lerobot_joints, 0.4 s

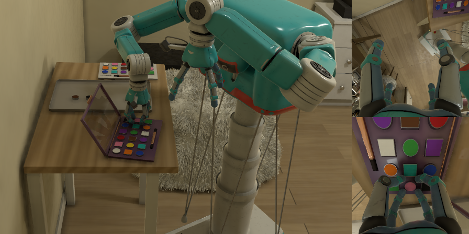R joints 50 45 -63 116 63 -92 159, 363 -175 25, 0 0 -100, 12 -99 0, 33, tips 0 -23 124, 22 0 123, 0 23 123, -23 0 123. L joints 86 59 -46 101 -76 115 -26, 432 243 359, 0 0 -100, 0 -100 0, 126, tips 0 73 123, 73 0 123, 0 -73 123, -73 0 123. Torso joints 455. Base. Camera 1069 1075 911, -49 -70 -52, -84 54 6
{"right_j1.pos": 49.8, "right_j2.pos": 44.7, "right_j3.pos": -63.0, "right_j4.pos": 116.1, "right_j5.pos": 63.0, "right_j6.pos": -92.2, "right_j7.pos": 158.6, "right_grip.pos": 26, "right_thumb_x.pos": 0.0, "right_thumb_y.pos": -22.9, "right_thumb_z.pos": 123.5, "right_index_x.pos": 22.2, "right_index_y.pos": 0.0, "right_index_z.pos": 123.3, "right_middle_x.pos": 0.0, "right_middle_y.pos": 23.1, "right_middle_z.pos": 123.4, "right_ring_x.pos": -23.0, "right_ring_y.pos": 0.0, "right_ring_z.pos": 123.5, "left_j1.pos": 85.8, "left_j2.pos": 59.4, "left_j3.pos": -46.1, "left_j4.pos": 100.6, "left_j5.pos": -76.3, "left_j6.pos": 115.2, "left_j7.pos": -26.0, "left_grip.pos": 100, "left_thumb_x.pos": 0.0, "left_thumb_y.pos": 72.7, "left_thumb_z.pos": 123.1, "left_index_x.pos": 72.8, "left_index_y.pos": 0.0, "left_index_z.pos": 123.1, "left_middle_x.pos": 0.0, "left_middle_y.pos": -72.8, "left_middle_z.pos": 123.1, "left_ring_x.pos": -72.8, "left_ring_y.pos": 0.0, "left_ring_z.pos": 123.1, "t1.pos": 455.1, "forward.pos": 0.0, "left.pos": 0.0, "turn_left.pos": 0.0}

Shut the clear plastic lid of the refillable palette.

{"right_j1.pos": 51.0, "right_j2.pos": 45.1, "right_j3.pos": -61.7, "right_j4.pos": 117.1, "right_j5.pos": 64.9, "right_j6.pos": -93.6, "right_j7.pos": 159.1, "right_grip.pos": 26, "right_thumb_x.pos": 0.0, "right_thumb_y.pos": -22.6, "right_thumb_z.pos": 123.6, "right_index_x.pos": 23.4, "right_index_y.pos": 0.0, "right_index_z.pos": 123.2, "right_middle_x.pos": 0.0, "right_middle_y.pos": 23.3, "right_middle_z.pos": 123.5, "right_ring_x.pos": -23.5, "right_ring_y.pos": 0.0, "right_ring_z.pos": 123.5, "left_j1.pos": 85.8, "left_j2.pos": 59.4, "left_j3.pos": -46.1, "left_j4.pos": 100.6, "left_j5.pos": -76.3, "left_j6.pos": 115.2, "left_j7.pos": -26.0, "left_grip.pos": 100, "left_thumb_x.pos": 0.0, "left_thumb_y.pos": 72.7, "left_thumb_z.pos": 123.1, "left_index_x.pos": 72.8, "left_index_y.pos": 0.0, "left_index_z.pos": 123.1, "left_middle_x.pos": 0.0, "left_middle_y.pos": -72.8, "left_middle_z.pos": 123.1, "left_ring_x.pos": -72.8, "left_ring_y.pos": 0.0, "left_ring_z.pos": 123.1, "t1.pos": 455.1, "forward.pos": 0.0, "left.pos": -0.1, "turn_left.pos": 0.0}
